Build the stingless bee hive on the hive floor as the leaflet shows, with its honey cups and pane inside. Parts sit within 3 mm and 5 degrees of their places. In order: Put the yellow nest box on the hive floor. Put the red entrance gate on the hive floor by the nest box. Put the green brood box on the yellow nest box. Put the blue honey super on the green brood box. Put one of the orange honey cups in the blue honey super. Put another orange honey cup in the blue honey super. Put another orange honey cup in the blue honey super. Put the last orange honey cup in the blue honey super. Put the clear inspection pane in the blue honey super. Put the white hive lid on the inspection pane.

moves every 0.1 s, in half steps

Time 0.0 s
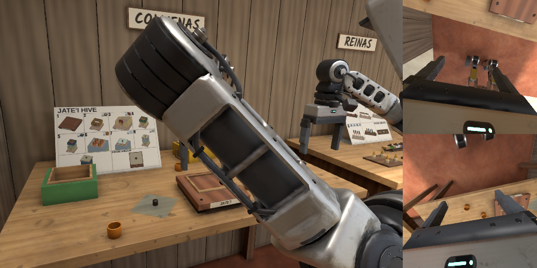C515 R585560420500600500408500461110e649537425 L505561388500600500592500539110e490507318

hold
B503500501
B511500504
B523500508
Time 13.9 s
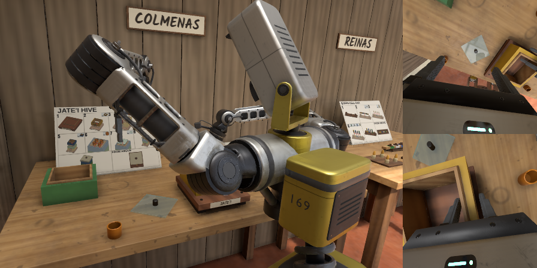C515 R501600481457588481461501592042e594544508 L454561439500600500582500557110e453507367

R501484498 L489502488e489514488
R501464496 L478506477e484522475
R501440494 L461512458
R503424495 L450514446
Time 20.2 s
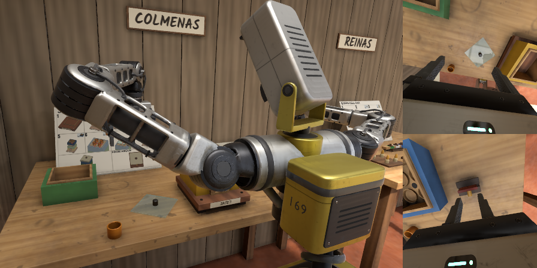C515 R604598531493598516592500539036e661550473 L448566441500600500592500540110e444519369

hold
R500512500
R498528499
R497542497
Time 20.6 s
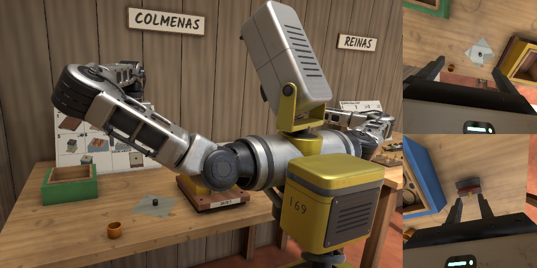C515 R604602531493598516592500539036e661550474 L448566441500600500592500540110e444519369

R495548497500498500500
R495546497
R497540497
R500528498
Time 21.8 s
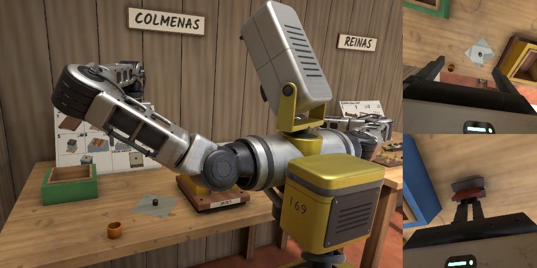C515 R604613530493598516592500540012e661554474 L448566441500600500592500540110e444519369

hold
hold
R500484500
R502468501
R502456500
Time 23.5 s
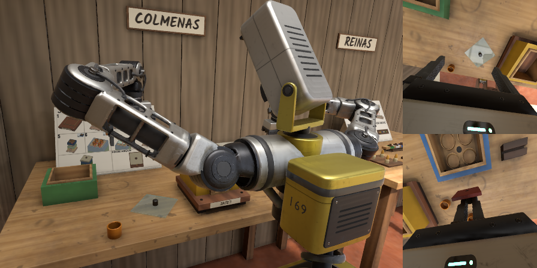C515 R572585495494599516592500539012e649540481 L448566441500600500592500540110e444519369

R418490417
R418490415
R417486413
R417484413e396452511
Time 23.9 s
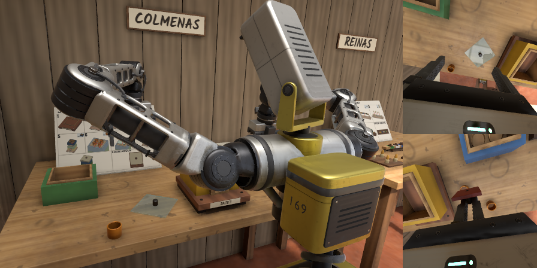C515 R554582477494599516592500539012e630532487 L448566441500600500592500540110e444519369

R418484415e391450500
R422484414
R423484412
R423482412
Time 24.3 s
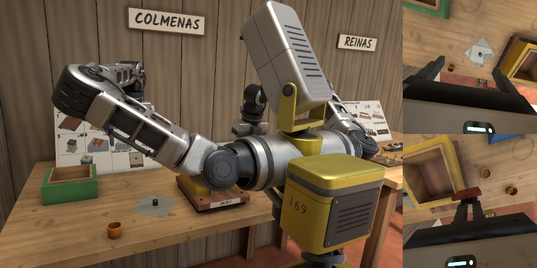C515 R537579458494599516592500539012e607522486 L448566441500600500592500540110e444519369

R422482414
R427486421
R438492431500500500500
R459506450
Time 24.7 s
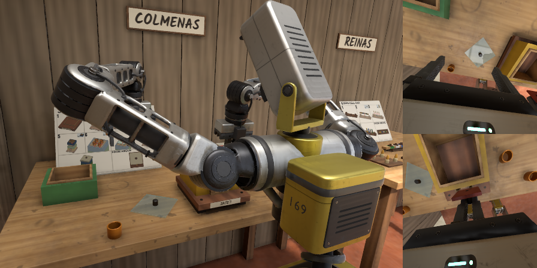C515 R523577442494599516592499539012e585516478 L447566441500600500592500540110e444519369

R475520471
R487534491
R497542503
R500544508
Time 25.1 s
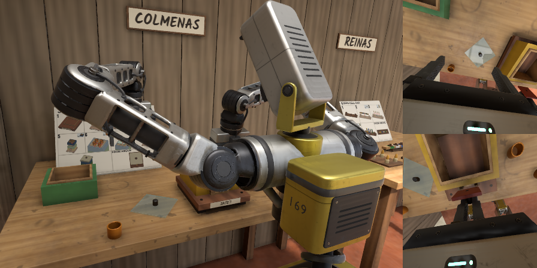C515 R521584440494599516592500539012e579518476 L448566441500600500592500540110e444519369

R498540509
R497532505
R499526502
R498514500
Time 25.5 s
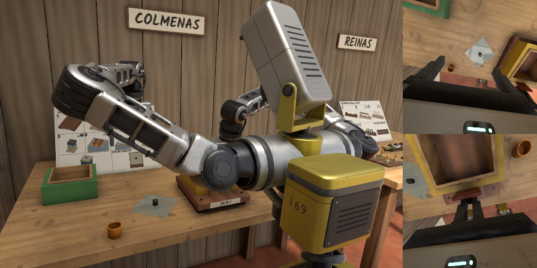C515 R520591441494599516592499539012e578521478 L448566441500600500592500540110e444519369

hold
R500500500
hold
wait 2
R500502500
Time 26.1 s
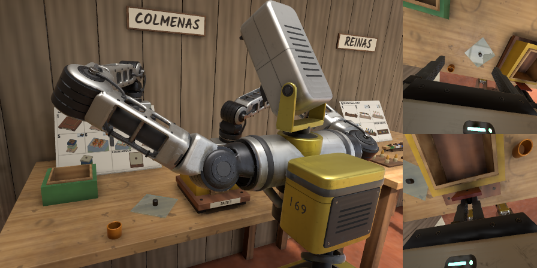C515 R520591441494599516592500539012e578521478 L448566441500600500592500540110e444519369

R498506500
R498508499498500500500
R498508499
R500506500
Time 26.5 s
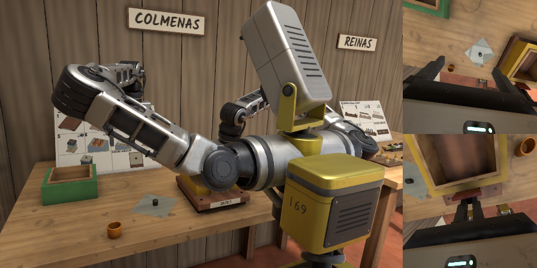C515 R520593441493599515592500539012e577522478 L448566441500600500592500540110e444519369

R502506500
R500508500
R500508500
R498508500
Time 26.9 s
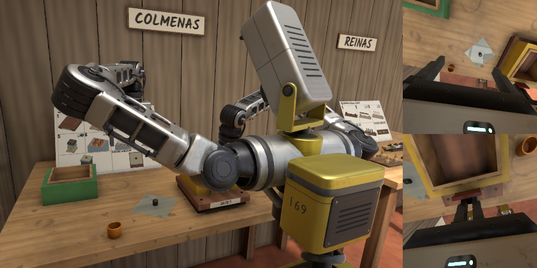C515 R520594441494599515592500539012e577523478 L448566441500600500592500540110e444519369

R500510500
R500512500
R500512498
R500510498
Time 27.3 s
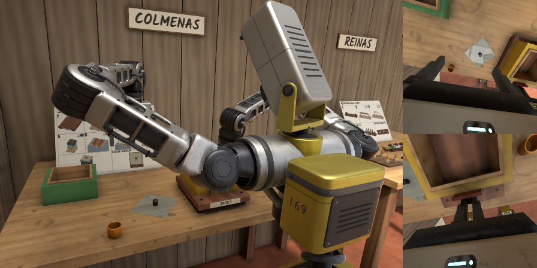C515 R520596441494599515592500539012e576524478 L448566441500600500592500540110e444519369

R500512500
R500512500
R500512500
R500512500
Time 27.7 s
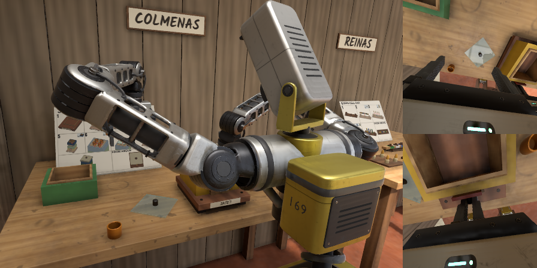C515 R520599441494599515592500539012e576525478 L448566441500600500592500540110e444519369

R500512500
R500510500
R500510500
R500510500
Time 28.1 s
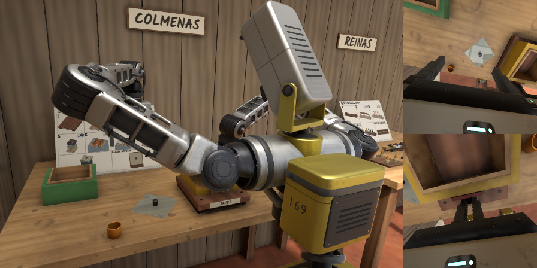C515 R520601441494599515592500539012e575526479 L448566441500600500592500540110e444519369

R500510500
R500508498
hold
R500500500
hold
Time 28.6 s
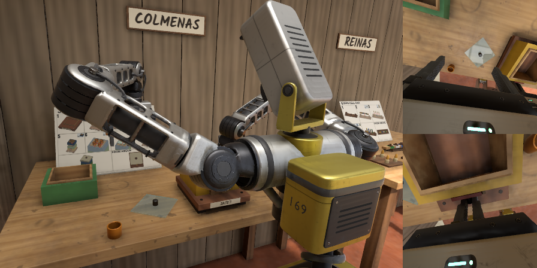C515 R520602441493599515592500539012e574526479 L448566441500600500592500540110e444519369

hold
hold
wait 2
R500500500500500500514
R500500500500500500512
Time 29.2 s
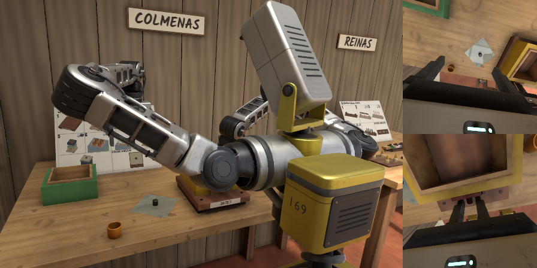C515 R520602441494599515592500539026e574526479 L448566441500600500592500540110e444519369

hold
hold
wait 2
R501482498
R503462495
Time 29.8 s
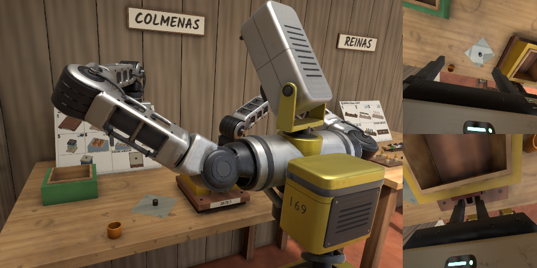C515 R520601440494599515592500539024e575526479 L448566441500600500592500540110e444519369

R503440495
R506430501
R517442527
R530462555
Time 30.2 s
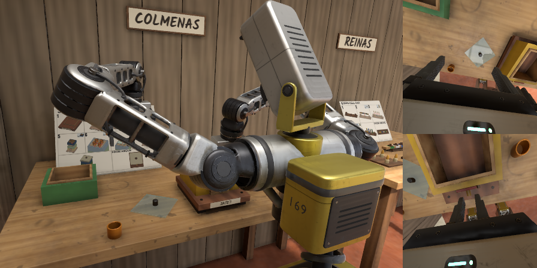C515 R522588442493599515592500539024e581521479 L447566440500600500592500540110e444519369

R539474585
R545476609
R549478620
R551482619
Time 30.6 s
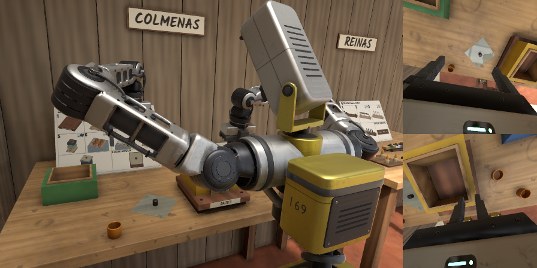C515 R531582464493599515592501539024e600523486 L448566441500600500592500540110e444519369

R553482617
R552482615
R550482615
R548482614
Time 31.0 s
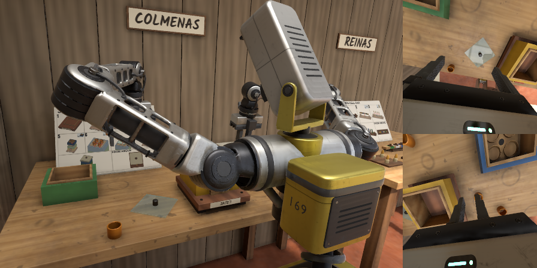C515 R542579489493599514592501539024e618529489 L448566441500600500592500540110e444519369

R546480612
R545478610
R548476612e524504496
R545476610
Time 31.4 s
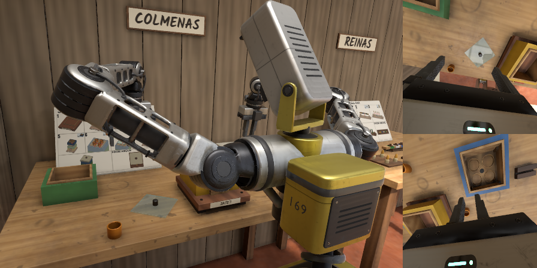C515 R553574513493599514592501539024e626532489 L448566441500600500592500540110e444519369

R537484594
R526500572
R512516542
R505526519
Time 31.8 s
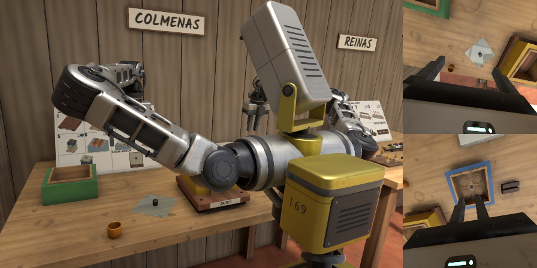C515 R559573529493599514592500539024e626533489 L448566441500600500592500540110e444519369

R501520506
hold
hold
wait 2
L498500499500498500500
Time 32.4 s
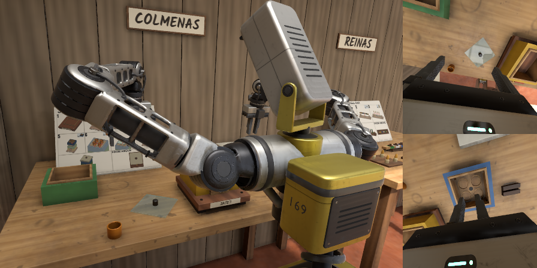C515 R559576529494599515592500539024e626535490 L448566441500600500592500540110e444519369

L495498497502496500500
L490496494502494500500
L486496491502490500500e501500487
L481496490504486499500e502500481
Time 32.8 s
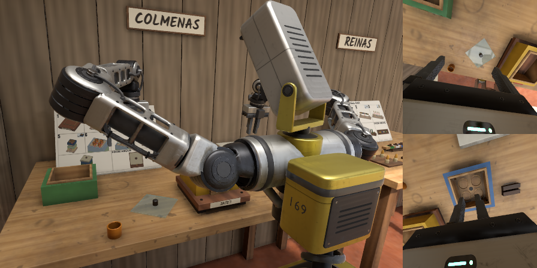C515 R559576529494599515592500539024e626534490 L446565439500600501590499544110e444520367

L478496487506484499500e501504477
L475496483506482499500e502506475
L473496482505480497500e502508473
R500500500 L471494480507478496500e501512471
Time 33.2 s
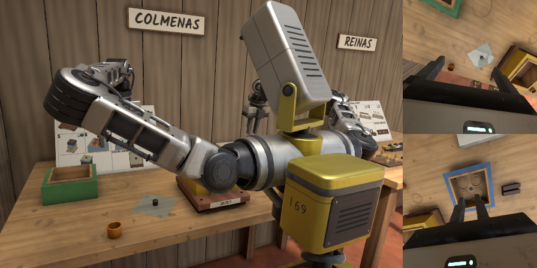C515 R559576529494599515592500539024e626535490 L440564436502600506583495555110e444521362

L470496478507476496500e501514469
L470500476507474494500e500518467
L467502475509472494500e500520467
L467504475510472491500e500524465
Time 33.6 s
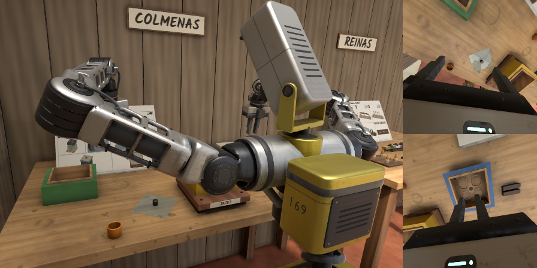C515 R559576529494599515592500539024e626535490 L434564431504599513571488570110e444525355

L469508475510472489500e498526467
L470512476509470487500e499530469
L473514480509470487500e497534472
L475518483509470486500e496536476
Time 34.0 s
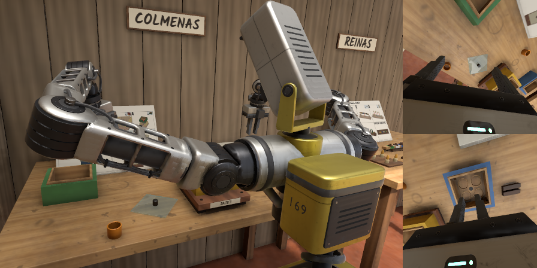C515 R559576529494599515592500539024e626535490 L427566426509597522552477582110e444532348

L476520487508472484500
L480524493510474483500
L485526497510474481500e493544487
L488528503508476482500e490548494
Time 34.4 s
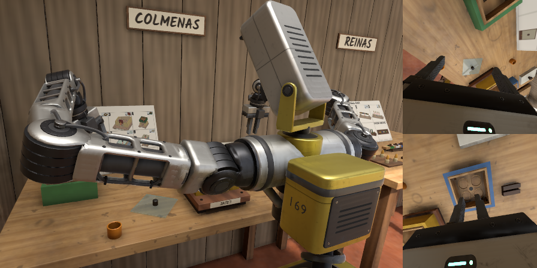C515 R559576529493599515592500539024e626534490 L423571424517593532531465588110e442541344

L492530510506478480500e490546500
L496530519506480480500e488544509
L500526525506482480500e487542513
L504524532504484483500e488534517
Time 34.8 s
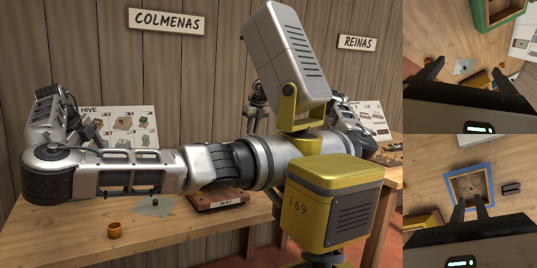C515 R559576529494599515592500539024e626535490 L422578428525589539511458590110e440550346

L507522537502486483500e485528524
L512518540500488484500e487528530
L515514544499490486500e486526534
Re500498498 L515510546497492488500e486518536
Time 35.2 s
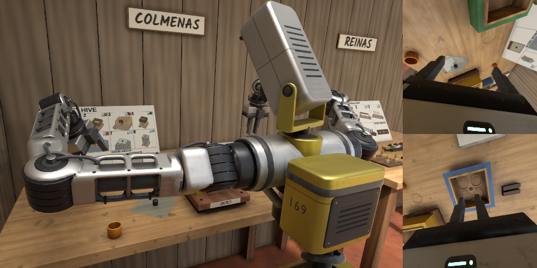C515 R559576529494599515592500539024e626535490 L424582437532585542497457590110e437556352

L515506546496492491500e489510538
Re500498498 L518502547494492491500e489500540
L520506540490494494500e491496541
Re500502500 L517502535487494497500e491488539
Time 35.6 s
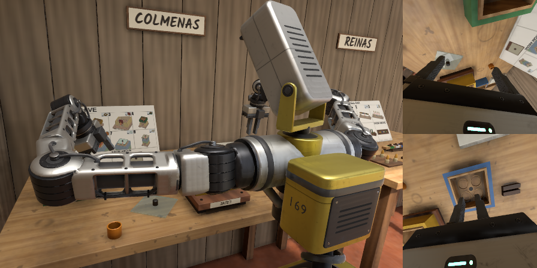C515 R559576529494599515592500539024e626534489 L428583446535585540490461592110e435557360

L515502527485494499500e494482536
L511502518484494504500e497480532
L507504513483494506500e499474529
L504500507481494507500e498474527
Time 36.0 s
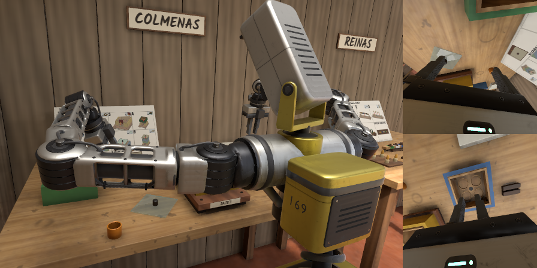C515 R559576529494599515592500539024e626534489 L430583450531590530486473595110e433553367

L500496502481492509500e500472525
L495498497480492511500e501468522
L490494494482490511500e503470514
L488490493482490512500e504466516
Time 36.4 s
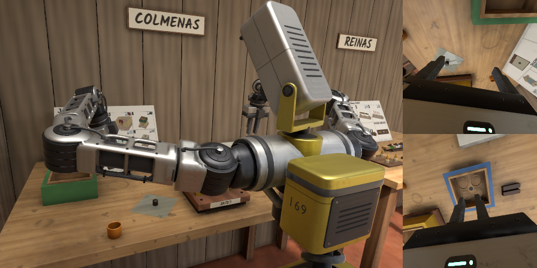C515 R559576529494599515592500539024e626534489 L429582450523595519482485597110e434547372

L485488489484490512500e505464513
L485486489486488512500e506466509
L484486485486488512500e507472502
L482486484489488513500e507472502
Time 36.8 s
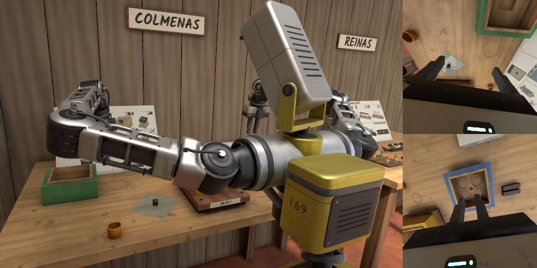C515 R559576529494599515592500539024e626534489 L426580448514599510474494596110e435540373

L482486486491488513500e507474502
L484484485490488511500e506478501
L484486485492490508500e506480501
L485488487494492508500e506482499
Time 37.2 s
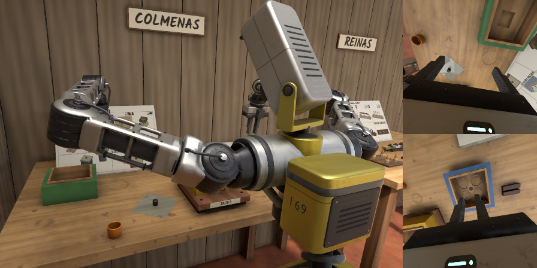C515 R559576529494599515592500539024e626534489 L422577444505600504466498594110e436535373

L487488489496492507500e506484499
L491490490495494505500e504486501
L494494491497496505500e504488499
L495496495499496502500e502494500
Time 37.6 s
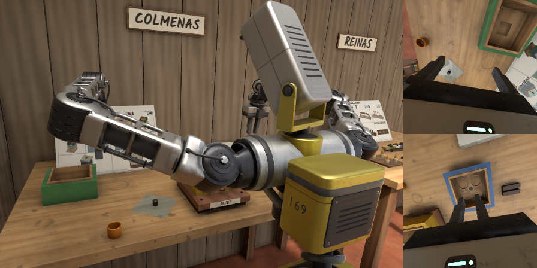C515 R559576529494599515592500539024e626534489 L420575442501600500462500593110e438532373

hold
hold
L500500500
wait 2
L488508501
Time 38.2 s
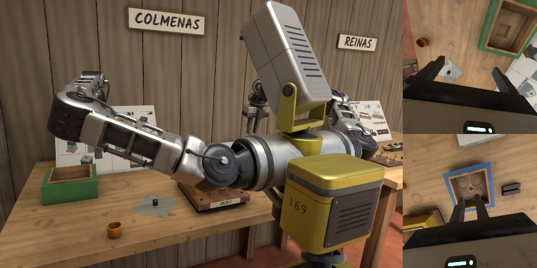C515 R559576529494599515592500539024e626534489 L420574442500600500461500592110e438532373

L472516503e493516512
L451530503499500502500e490528517
L435542501499500502460e490528519
L424548502500500500460
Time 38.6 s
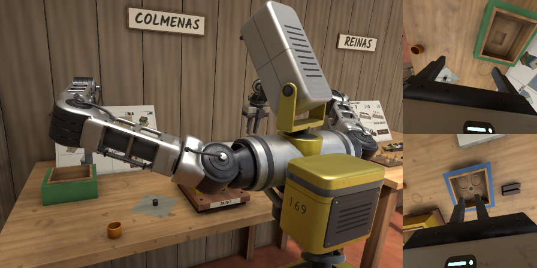C515 R559576529494599515592500539024e626534489 L410580442500600499461500592092e436536376

L422548500500500500460
L435546501500500502480
L451540502
L474534502e497520511
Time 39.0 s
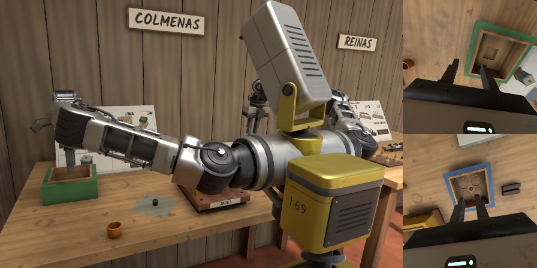C515 R559576529494599515592500539024e626534489 L396590443500600500461500592050e435539382

L490528500
L496518499
hold
hold
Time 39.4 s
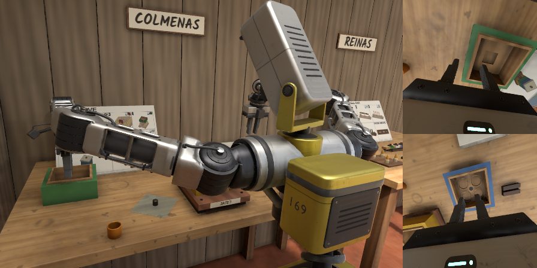C515 R559576529494599515592500539024e626534489 L395594443499600500461500592050e435542383

hold
L498516500
L498534499
L498550499
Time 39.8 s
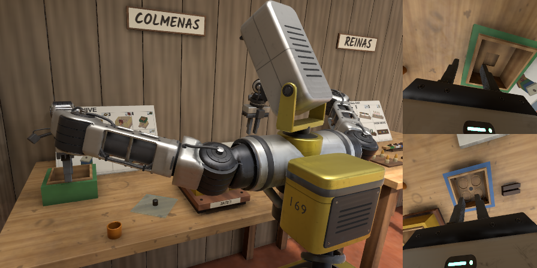C515 R559576529494599515592500539024e626534489 L394599443499600500461500592050e434543382

L498556500
L498554500
L500548498
L500536498
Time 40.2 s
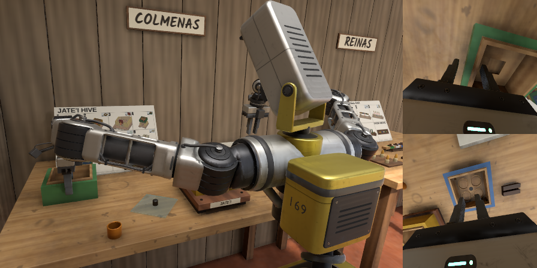C515 R559576529494599515592500539024e626534489 L394610442499600500461500592050e434547383

L500524498
L500512500
hold
hold
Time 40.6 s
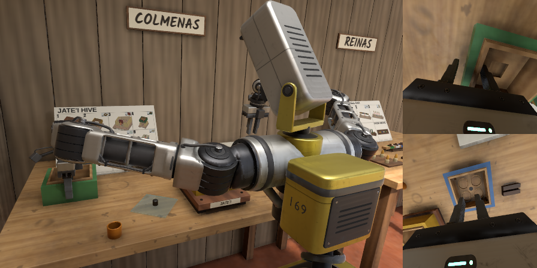C515 R559576529494599515592500539024e626534489 L394612442499600500461500592050e434548383

L500500500500502498460
L500500500500502498460
L500500500500500500471
hold
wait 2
